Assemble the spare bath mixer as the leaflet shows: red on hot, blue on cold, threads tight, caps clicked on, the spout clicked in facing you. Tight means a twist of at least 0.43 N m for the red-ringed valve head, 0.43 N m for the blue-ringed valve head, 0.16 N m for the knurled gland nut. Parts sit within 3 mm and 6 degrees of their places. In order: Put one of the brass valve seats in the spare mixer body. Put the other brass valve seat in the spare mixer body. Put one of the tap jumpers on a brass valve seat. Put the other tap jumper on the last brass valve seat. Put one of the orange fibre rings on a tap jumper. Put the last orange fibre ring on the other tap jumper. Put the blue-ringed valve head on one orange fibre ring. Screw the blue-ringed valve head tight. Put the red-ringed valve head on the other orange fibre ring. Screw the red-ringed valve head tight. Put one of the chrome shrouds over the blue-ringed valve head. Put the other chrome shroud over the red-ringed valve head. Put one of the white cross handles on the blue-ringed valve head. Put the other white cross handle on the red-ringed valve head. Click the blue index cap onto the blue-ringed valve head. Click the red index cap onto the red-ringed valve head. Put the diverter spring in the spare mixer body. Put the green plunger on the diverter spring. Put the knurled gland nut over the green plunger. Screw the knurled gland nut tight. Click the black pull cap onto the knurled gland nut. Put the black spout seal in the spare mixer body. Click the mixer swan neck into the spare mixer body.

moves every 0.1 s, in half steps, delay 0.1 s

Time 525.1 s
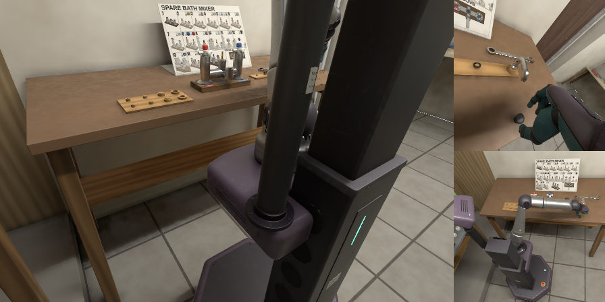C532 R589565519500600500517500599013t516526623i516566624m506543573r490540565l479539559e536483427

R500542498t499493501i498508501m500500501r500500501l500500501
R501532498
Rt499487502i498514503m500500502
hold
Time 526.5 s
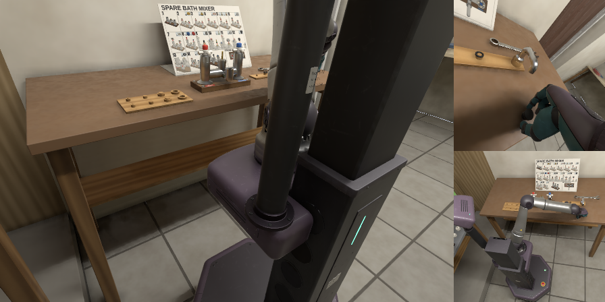C532 R589573519500600501517499599013t515526624i515567626m506543574r490540566l479539560e537484429

Rt500504500i500494500
Rt500504500i501494500
Rt500501500i500497499
Rt501513496i502486495m500500498r500500499l500500499
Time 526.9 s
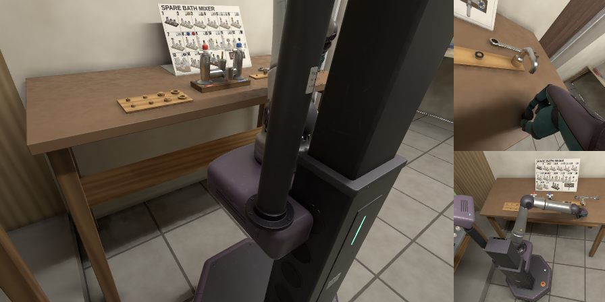C532 R589573519500600501517499599007t515530625i515561626m506543574r490540566l479539560e537484429

Rt503526490i505474488m500500497r500500497l501500497
Rt504534484i507468483
Rt504532485m500500497r500500497
Rt504532485m500500497r500500497l501500498
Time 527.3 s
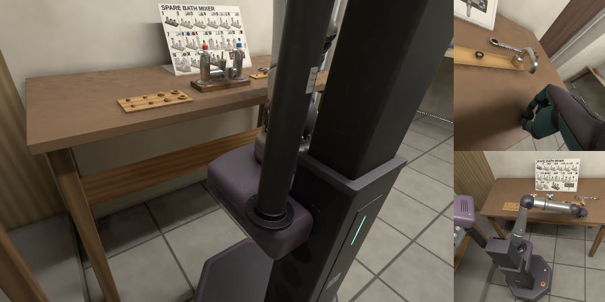C532 R589573519500600501517499599003t515532624i516558625m506544572r490540564l479539557e537484429

Rm500500497l501500498
Rm500500497r500500497l500500498
R500494498i506468483m500500497r500500497l500500498
R500486498
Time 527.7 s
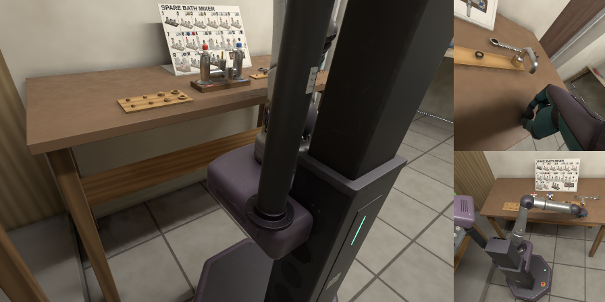C532 R589573519500600501517499599003t516533623i516559625m506544568r490540560l479539555e537484429

R497474497m500500497r500501498l500501498
R493458496
R484444493m500500497r500501498l500501498
R469430491
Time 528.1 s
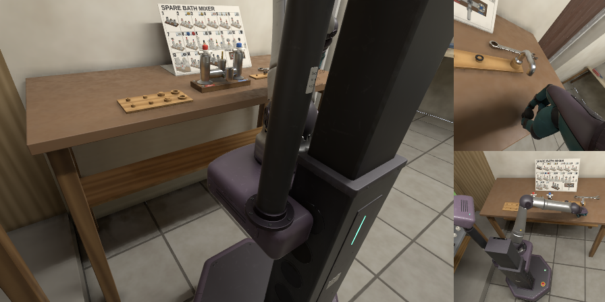C532 R588570519500600501517499599003t515533623i517559625m506544565r491541558l479540552e537483428

R452420487
R430412481m500501499r499501499l500501499e450472446
R411406478
R389404473
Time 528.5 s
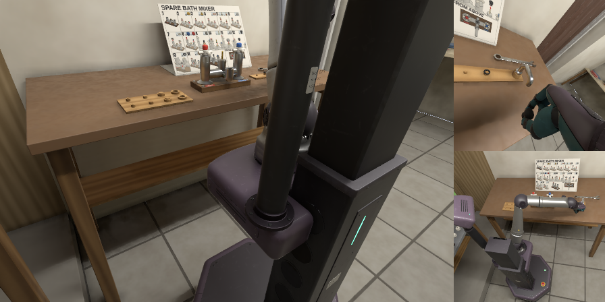C532 R580558517500600501517499599003t515533623i517559625m506544563r490541556l478541551e532479421

R371402468r500502500
R356408464
R345414460
R339424460498502500500
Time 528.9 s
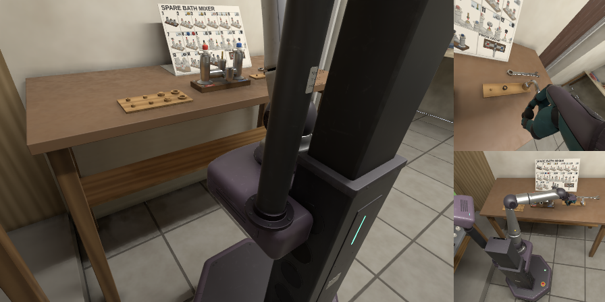C532 R560543512500600501517499599003t515533623i517559625m506545563r490543556l478541551e523474407

R334430459
R330442457e482490422
R328452458e481494435
R326466456e475500446
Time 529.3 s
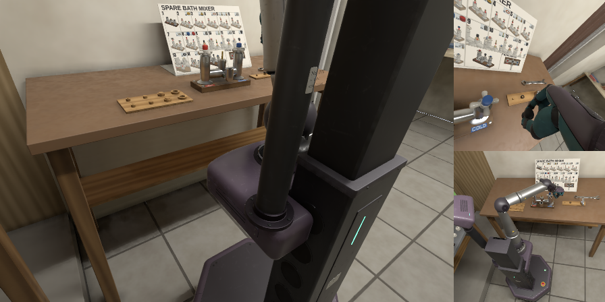C532 R533533506500600501518499598003t515533623i517559625m506545563r490543556l478541551e520471392

R328482458
R345508462
R371534468
R413548477
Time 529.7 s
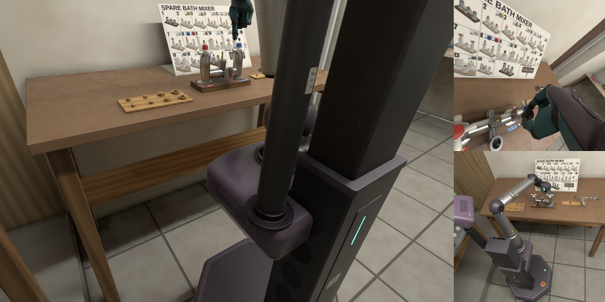C532 R507531500501600500518499598003t515533623i517559625m506545563r490543556l478541551e516471385

R450550487
R480534492t506531486i506468483
hold
R500506498
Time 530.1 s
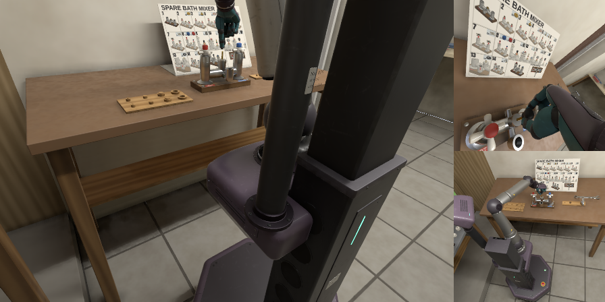C532 R498539498500600500518500598003t516533624i516558625m506545563r490543556l478541551e511472384

hold
hold
hold
Rt501532485
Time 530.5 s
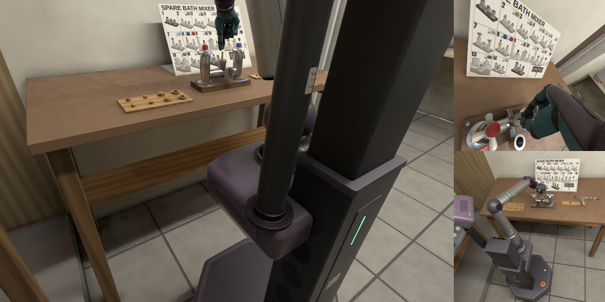C532 R498539498500600500518500598004t519533624i516558625m506545563r490543556l478541551e510472384

hold
R504498499
hold
R504498499500502500500
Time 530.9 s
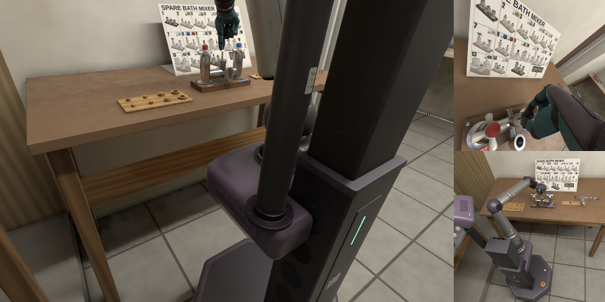C532 R498539498500600500518500598003t517533624i516558625m506545563r490543556l478541551e510472384

hold
hold
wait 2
R506498499
R508500498
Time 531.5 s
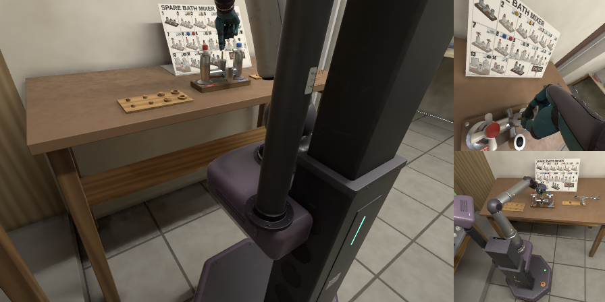C532 R498540498500600500519500598003t517533624i516558625m506545563r490543556l478541551e510473384

R508502498
R506506499
R504506499
R502508500
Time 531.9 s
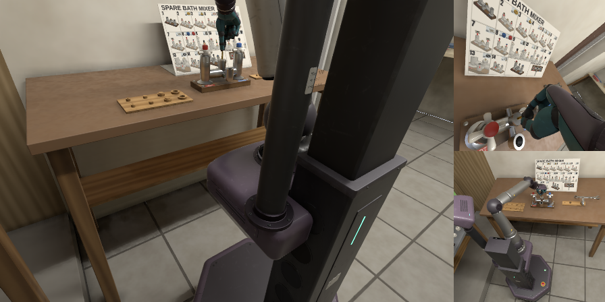C532 R499540498500600500519500598003t517533624i516558625m506545563r490543556l478541551e510472384

R502508500
R502508500
R502508500
hold
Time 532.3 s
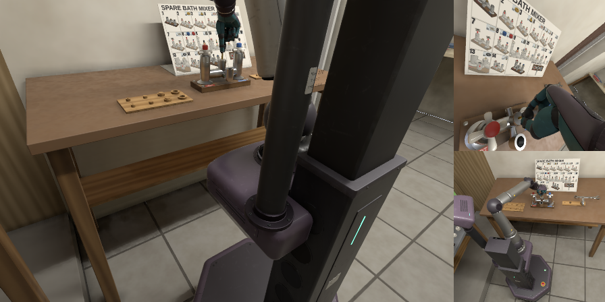C532 R499542498500600500519500598003t517533624i516558625m506545563r490543556l478541551e510473384

R501504498
R501502498t502531486
R504504499
R504504499
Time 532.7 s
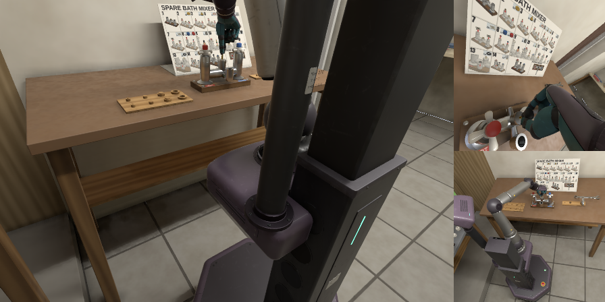C532 R499543498500600500519500598003t517533624i516558625m506545563r490543556l478541551e510473384

R502506500
R501506498
R501508498
R503508497
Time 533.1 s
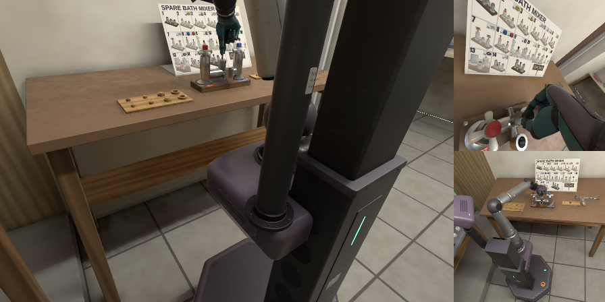C532 R499544498500600501519499598003t516533624i516558625m506545563r490543556l478541551e509473384

R504510499
R503510497
R501510498
hold
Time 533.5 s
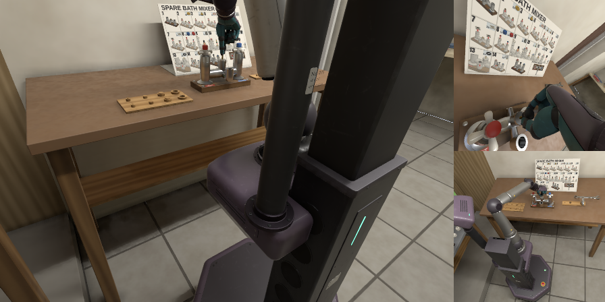C532 R499544498500600501519499598003t516533624i516558625m506545563r490543556l478541551e509473384

hold
R501502498t500517494i503483493
R503498497t501500500i500499500
R503496497t500498500i500502500
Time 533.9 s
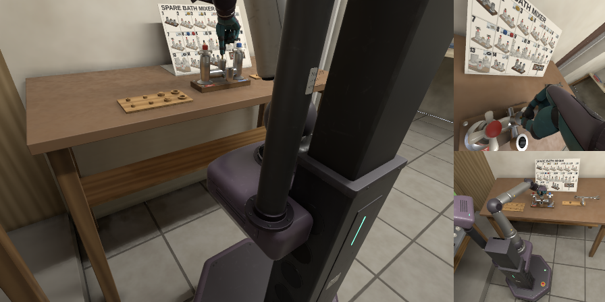C532 R499544498500600501519499598005t516532624i516559625m506545563r490543556l478541551e509473384

Rt500496500i499504500
Rt500491500i500511500m500500502r500499502l500499501
R502492500t499490500i499512500m500500504r500500504l500498505
R502484500t499494500i500508500m500499504r500499504l500499504
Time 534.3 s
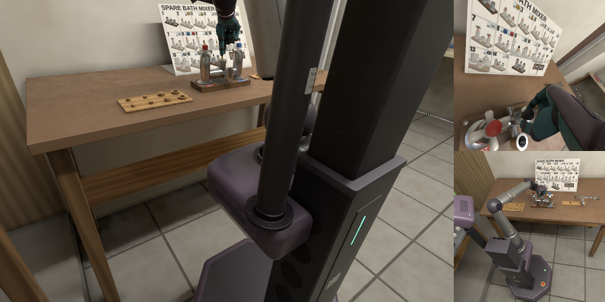C532 R499544498500600500519500598015t516526624i515567625m506545564r490543557l478541551e509473384

R502474500i500502500m500498508
R502460500m500499507r500497504l501499504
R502450500t500501501m500500506r500498504l501499504
R501450498m500500502r500499504l501499504
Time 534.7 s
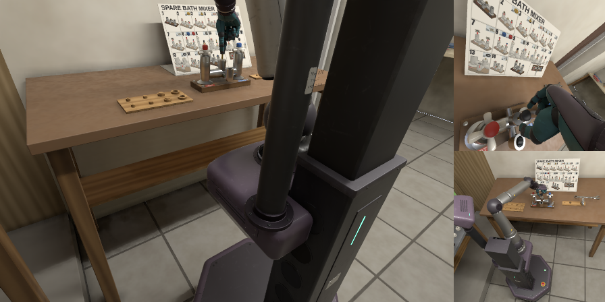C532 R499540498500600500519500598020t515522624i515571625m506543572r490541562l478539557e510473384

R501456498m500500501r500500502
R501470498r500500502
hold
hold
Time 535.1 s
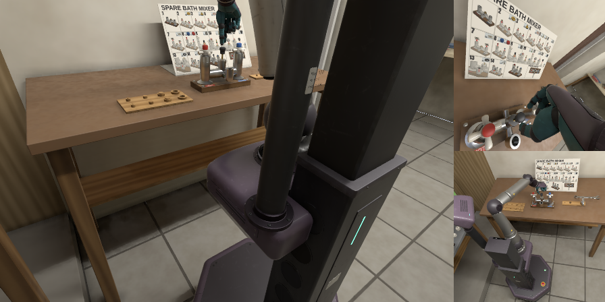C532 R499534498500600500519500598019t515523625i515571625m507543574r490540566l479539559e512472383

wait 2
Rt500499500i500502501
Rt499492501i499510502
Rt499479501i499522501
Rt500471499i500528498
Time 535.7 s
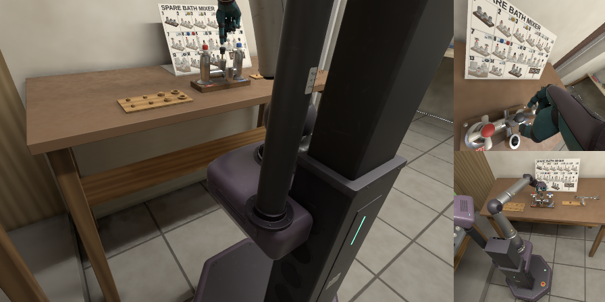C532 R499534498500600500519500598027t515518625i515578627m506543574r490540566l479539560e512472383

Rt501473497i501523496
Ri501513497
hold
hold
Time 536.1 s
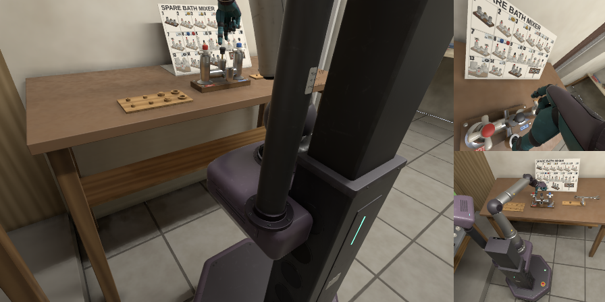C532 R499534498500600500519500598071t515488623i515606624m506543574r490540566l479539560e512472383

hold
R512488507t500515501i500489502
R524480517t500517499
R548478538t500515497i500487501
R571480559t500511491i500489493
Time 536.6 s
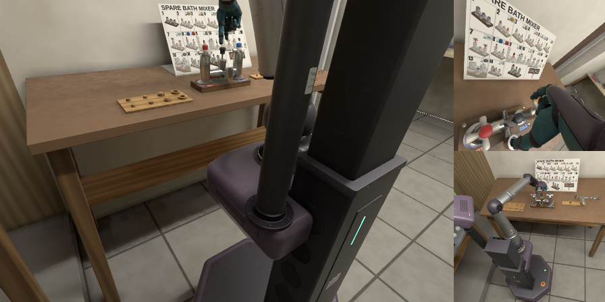C532 R500533499500600500519500598055t516500624i515597626m506543574r490540566l479539560e512472384

R597492580t500512484i500489489
R617502596t501511486i501489483
R627516604t501511491i501490488
R630528607t501510497i501490493
